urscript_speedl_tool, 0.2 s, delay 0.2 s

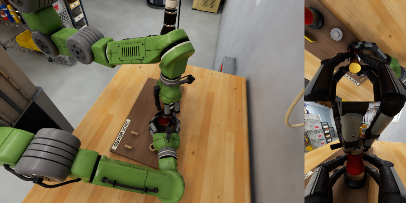R 57 525 327, -1 18 98, 100 -1 1, 27, tips 19 -21 146, 18 22 146, -18 29 146, -18 -29 146. L 57 465 327, 0 100 0, 39 0 -92, 14, tips 19 14 147, 18 -16 147, -18 -14 146, -18 15 147. Base. Camera 589, 1 79 61, 100 -2 0

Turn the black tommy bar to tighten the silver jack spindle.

speedl(in_tool([0.000, 0.000, 0.000, 0.00, 0.00, 0.00]), a=5) # right
rq_move(232) # right
set_thumb([0.000, -0.017, 0.005]) # right
set_index([0.000, 0.022, 0.010]) # right
set_middle([0.000, 0.027, 0.005]) # right
set_ring([0.000, -0.027, 0.010]) # right
speedl(in_tool([0.001, -0.001, 0.002, 0.01, 0.00, 0.66]), a=5) # left
rq_move(234) # left
set_thumb([0.000, 0.000, 0.000]) # left
set_index([0.000, 0.000, 0.000]) # left
set_middle([0.000, 0.000, 0.000]) # left
set_ring([0.000, 0.000, 0.000]) # left
set_base([0.000, 0.000, 0.00])
